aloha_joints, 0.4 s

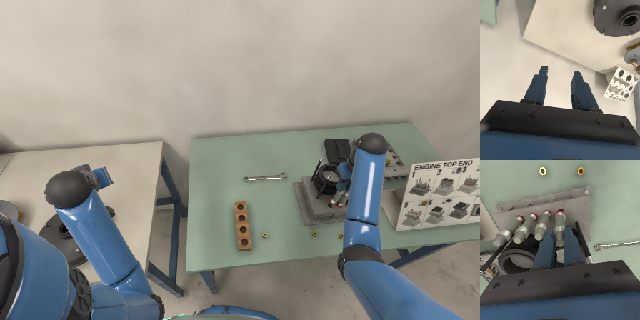R joints 7 27 85 0 -112 -23, 585 -280 224, 1 -1 -100, -27 96 -1, 17. L joints 40 0 142 0 -100 0, 393 479 368, 51 43 -74, -64 77 0, 40. Torso joints 845. Base. Camera 105 12 924, 61 10 -79, 17 -99 0
[0.700, -0.007, 2.485, -0.001, -1.743, -0.003, 0.42, 0.123, 0.473, 1.484, -0.005, -1.947, -0.399, 0.18, 0.845, 0.000, 0.000, 0.000]

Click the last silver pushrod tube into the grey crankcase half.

[0.700, -0.007, 2.485, -0.002, -1.743, -0.002, 0.42, 0.123, 0.466, 1.470, -0.007, -1.926, -0.398, 0.00, 0.845, 0.000, 0.000, 0.000]
